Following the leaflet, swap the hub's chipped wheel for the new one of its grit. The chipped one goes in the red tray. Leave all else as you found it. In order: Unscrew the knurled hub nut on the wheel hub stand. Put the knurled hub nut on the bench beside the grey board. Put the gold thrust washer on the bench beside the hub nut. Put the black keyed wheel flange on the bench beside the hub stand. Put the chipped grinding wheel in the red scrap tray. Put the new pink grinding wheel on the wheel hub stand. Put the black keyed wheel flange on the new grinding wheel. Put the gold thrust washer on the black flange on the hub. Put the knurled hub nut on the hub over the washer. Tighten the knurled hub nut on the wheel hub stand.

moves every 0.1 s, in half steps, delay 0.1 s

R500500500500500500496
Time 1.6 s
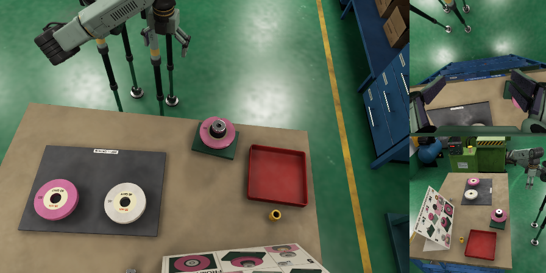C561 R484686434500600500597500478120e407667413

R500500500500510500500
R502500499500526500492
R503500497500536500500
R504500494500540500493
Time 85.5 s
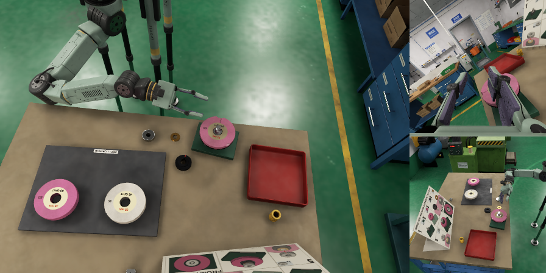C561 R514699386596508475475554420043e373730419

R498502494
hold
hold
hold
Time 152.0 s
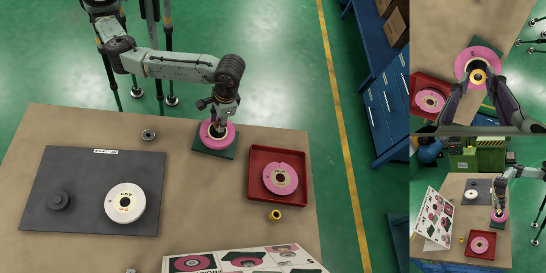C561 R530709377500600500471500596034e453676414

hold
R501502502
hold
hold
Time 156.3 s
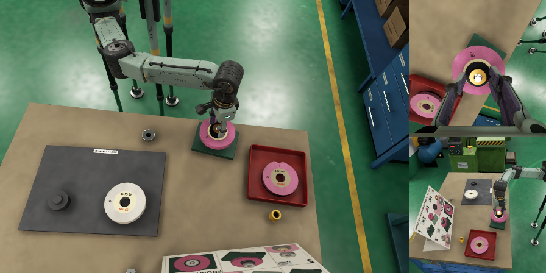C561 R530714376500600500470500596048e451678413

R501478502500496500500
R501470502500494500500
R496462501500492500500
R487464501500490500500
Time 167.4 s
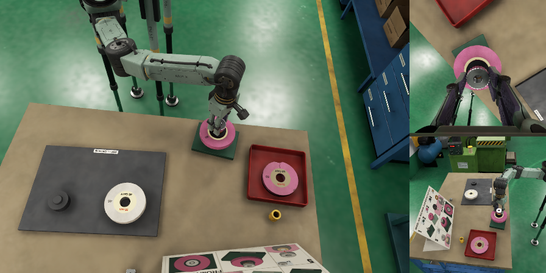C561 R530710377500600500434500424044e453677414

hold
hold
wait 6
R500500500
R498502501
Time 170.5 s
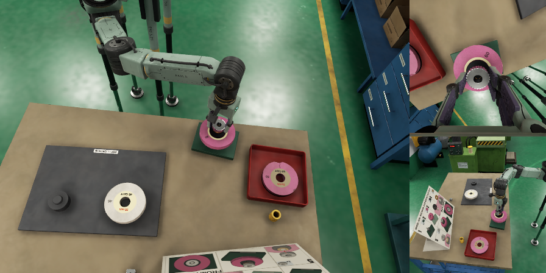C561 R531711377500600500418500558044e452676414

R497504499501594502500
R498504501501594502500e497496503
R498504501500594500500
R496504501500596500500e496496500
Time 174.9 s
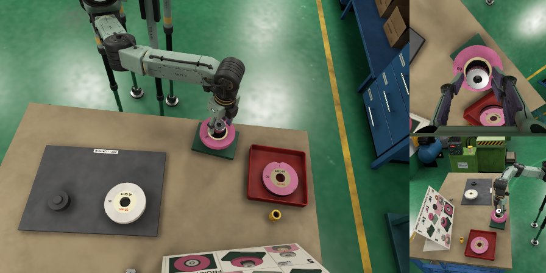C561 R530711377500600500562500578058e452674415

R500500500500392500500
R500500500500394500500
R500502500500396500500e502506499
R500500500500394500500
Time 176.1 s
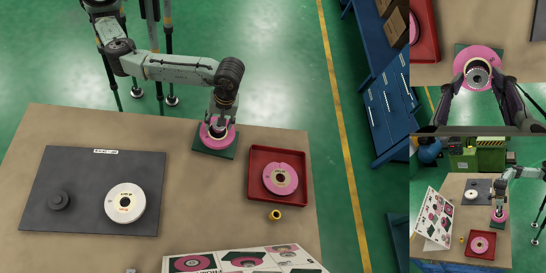C561 R530711377500600500400500492058e453677414

R500502500500394500500
R500500500500398500500
R500500500500420500500
R500502500500448500500e498498501
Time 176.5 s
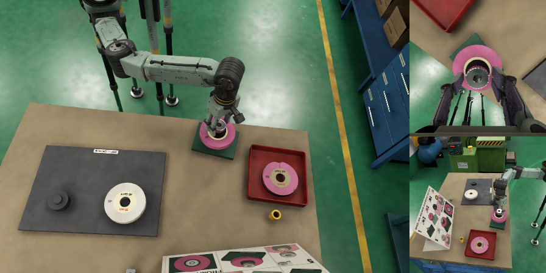C561 R530711377500600500429500430058e453679413

R500500500500474500500
hold
hold
R500500500500500500460
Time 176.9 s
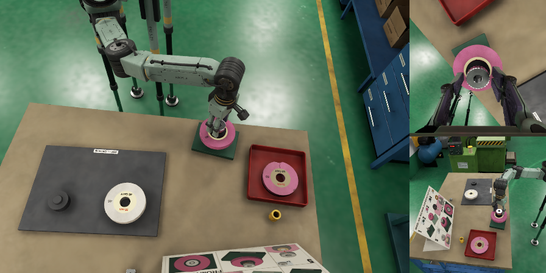C561 R530711377500600500437500422058e453678414

R500500500500500500460
R500500500500500500460
R500500500500500500460
R500500500500500500460
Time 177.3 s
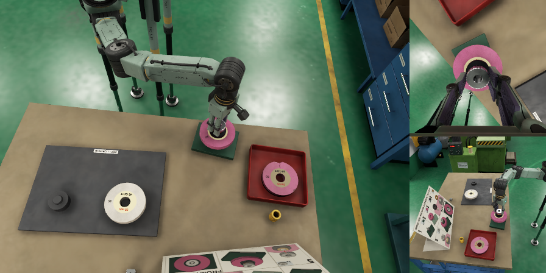C561 R530711377500600500437500422044e453678414

R500500500500500500490
R500500500500500500490
R500500500500500500490
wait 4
R500502500500516500500
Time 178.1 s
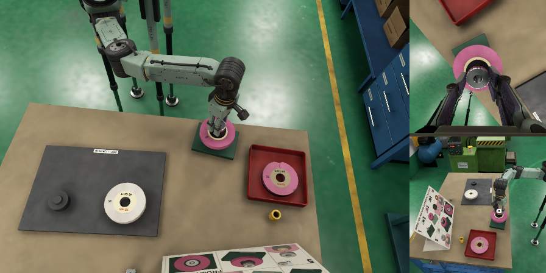C561 R530711377500600500437500422044e453678414

R500502500500536500500
R500502500500562500500
R500502500500584500500e494498500
R500502500500596500500
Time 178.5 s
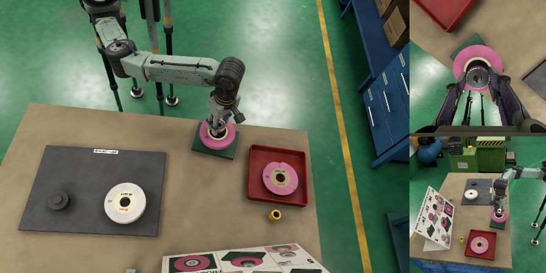C561 R530711377500600500411500454044e453678414

R500502500500598500500e496494501
R500502500500598500500
R498502501500598500500
R498502501500596500500e496494500
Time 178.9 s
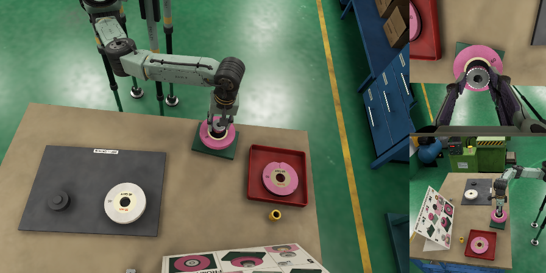C561 R531711377500600500402500522044e453677414

R498502501500598500500
R498502501500598500500
R497502499500598500500e498492501
R497502499500600500500
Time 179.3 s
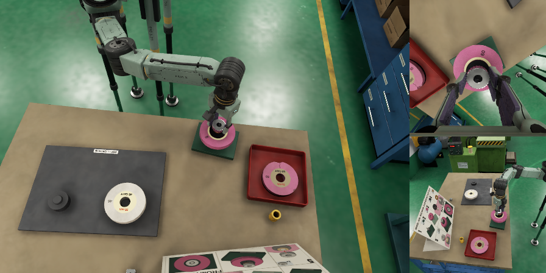C561 R531711377500600500441500581044e452676414

R498502501500596500500
R498502501500598500500e498494501
R498502501500598500500
R498502501501600502500
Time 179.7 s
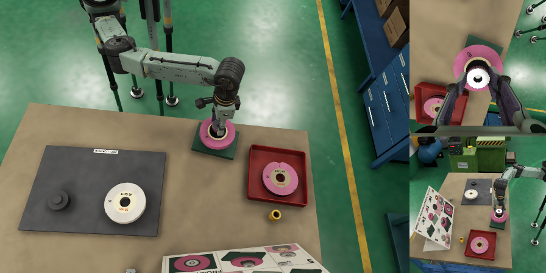C561 R531711377501600500507500600044e452675415

R498502501501598502500e499494503
R498502501500596500500
R498502501500598500500
R498502501500596500500e497490503
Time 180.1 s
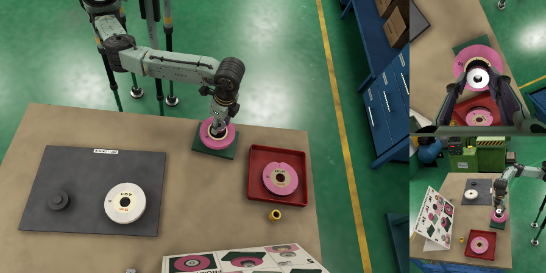C561 R530711376500600500571500571044e452674415

R499500503500596500500
R499500503502598499500
R499500503502598499500e499492503
R499500503500598500500
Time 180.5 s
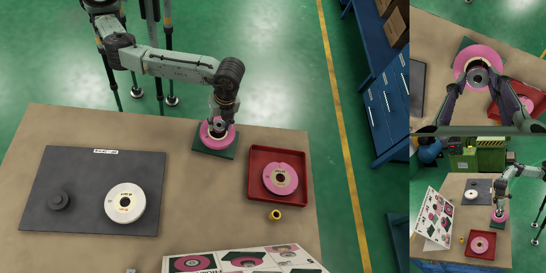C561 R530711376500600500600500509044e452672416

R499500503500598500500
R499500503500596500500e499490503
R500500500500598500500
R500500500500596500500
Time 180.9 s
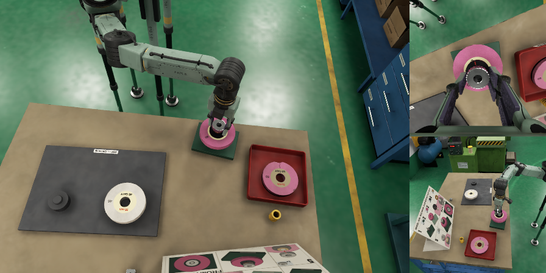C561 R530711377500600500581500442044e452670416

R500500500500598500500e498490505
R500500500500598500500
R500500500500594500500
R500500500500576500500e500492504
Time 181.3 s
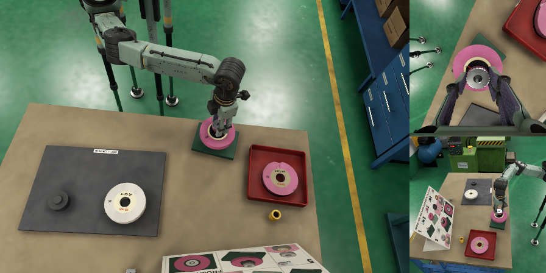C561 R530711377500600500525500403044e452669417

R500500500500550500500
R500500500500526500500
hold
hold
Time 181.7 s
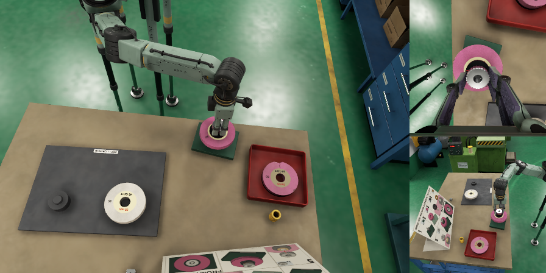C561 R530711377500600500501500400044e452668417

R500500500500500500515
R500500500500500500514
hold
hold
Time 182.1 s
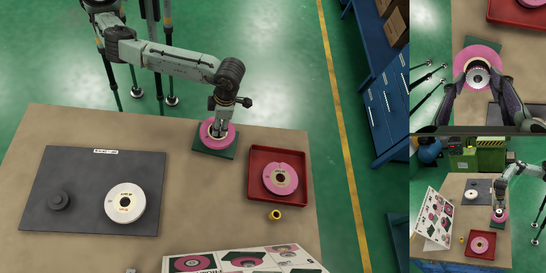C561 R530711377500600500501500400058e452668417

R500500500500496500500
R500500500500484500500
R500500500500466500500
R500500500500436500500e499504498
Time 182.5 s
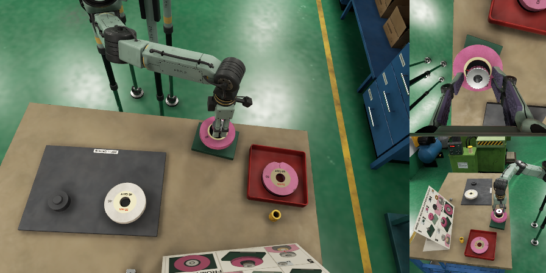C561 R530711377500600500514500401058e452668417

R500502500500412500500
R500500500500398500500
R500500500500394500500e499508496
R500502500500394500500
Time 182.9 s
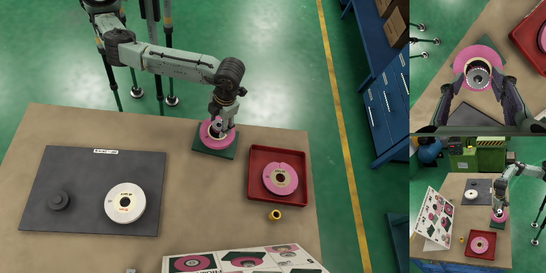C561 R530711377500600500573500432058e451670416

R500502500500396500500
R500502500500394500500e501508497
R500500500500396500500
R501498502500396500500
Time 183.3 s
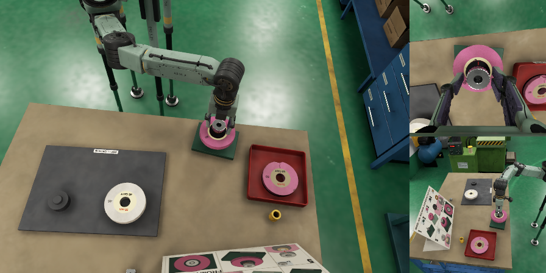C561 R530711377500600500600500501058e451672416

R501500502500394500500e499506496
R500502500500394500500
R500500500500396500500
R500500500500396500500e502506499
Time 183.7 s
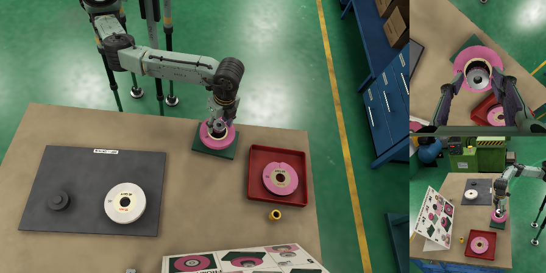C561 R530711377500600500571500570058e451674415

R500500500500398500500
R500498500498394501500
R501500502500394500500e501504497
R500502500500396500500
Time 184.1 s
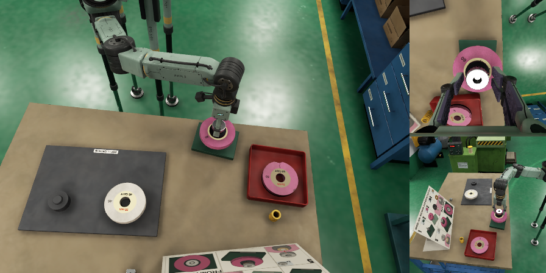C561 R530711377500600500514500599058e452675414

R500500500500396500500
R500502500500396500500e502504499
R500500500500396500500
R500500500500396500500
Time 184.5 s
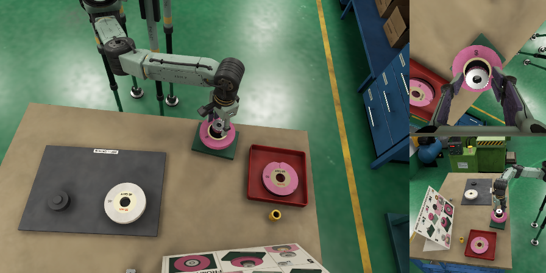C561 R530711377500600500435500576058e452676414

R500500500500394500500e502502499
R500500500500398500500
R500498500499396498500
R500500500500394500500
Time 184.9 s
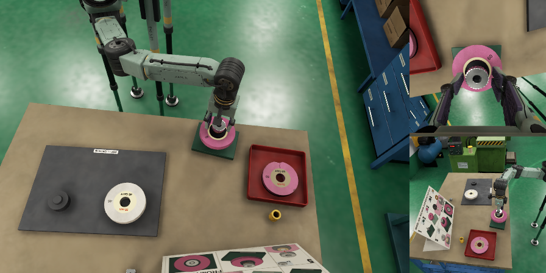C561 R530711377500600500401500510058e452677414

R499502498500396500500e500502500
R500502500500394500500
R500500500500400500500
R500500500500420500500
